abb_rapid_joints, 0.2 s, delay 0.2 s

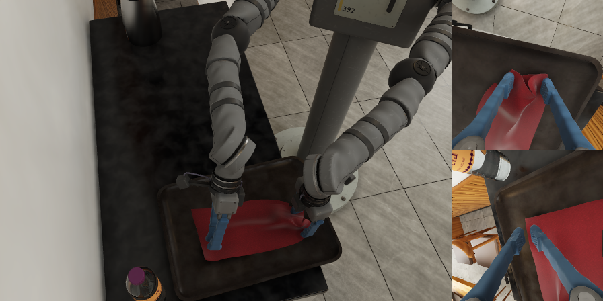R joints 85 16 -83 42 -132 74 71, 839 -193 971, 51 1 -86, -77 -45 -46, 11. L joints 85 -13 -82 17 -134 106 123, 696 -5 925, 0 -1 -100, 79 61 0, 50. Camera 1115 -63 1865, -50 -18 -85, -34 94 0
T_ROB_R: MoveAbsJ [85.1,15.8,-82.9,41.7,-131.7,74.0,71.4], vmax, fine, tool0;
T_ROB_R: g_MoveTo 11.1;
T_ROB_L: MoveAbsJ [85.1,-12.7,-82.0,16.5,-133.5,106.2,123.1], vmax, fine, tool0;
T_ROB_L: g_MoveTo 50.2;

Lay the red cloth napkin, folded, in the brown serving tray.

T_ROB_R: MoveAbsJ [82.0,33.3,-76.9,72.6,-124.8,78.7,78.6], vmax, fine, tool0;
T_ROB_R: g_MoveTo 0.0;
T_ROB_L: MoveAbsJ [84.3,-9.2,-82.9,23.7,-133.4,106.5,118.6], vmax, fine, tool0;
T_ROB_L: g_MoveTo 50.5;
